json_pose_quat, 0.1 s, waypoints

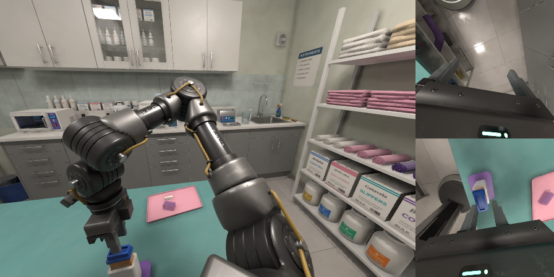R 408 -207 185, 1 0 -100, 63 -78 0, 33. L 445 443 263, 0 0 -100, 0 100 0, 110. Base. Head -64 20. Camera 90 -83 558, 41 -85 -34, -90 -44 0
{"right": {"position": [0.408, -0.207, 0.185], "rotation": [0.001, 0.943, 0.333, 0.004], "gripper": 0.033}, "left": {"position": [0.445, 0.443, 0.263], "rotation": [0.001, 0.001, 1.000, -0.001], "gripper": 0.110}, "base": [0.000, 0.000, 0.000], "head": [-1.120, 0.349]}

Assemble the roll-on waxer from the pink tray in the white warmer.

{"right": {"position": [0.433, -0.268, 0.186], "rotation": [0.001, 0.947, 0.322, 0.002]}, "left": {"position": [0.445, 0.442, 0.264], "rotation": [0.001, 0.001, 1.000, 0.000]}, "base": [0.000, 0.000, 0.001], "head": [-1.118, 0.350]}
